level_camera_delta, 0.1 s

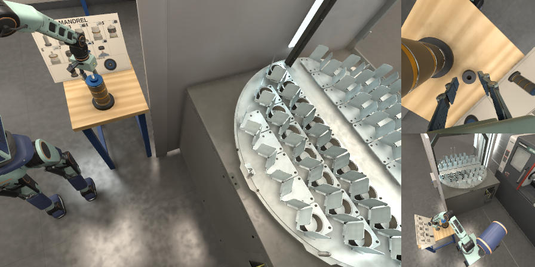R -460 983 797, -1 100 0, -98 -1 21, 57. Base. Camera 1032, 12 88 47, 99 -14 0

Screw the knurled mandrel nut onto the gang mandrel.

R499509503500500500500 B500500500
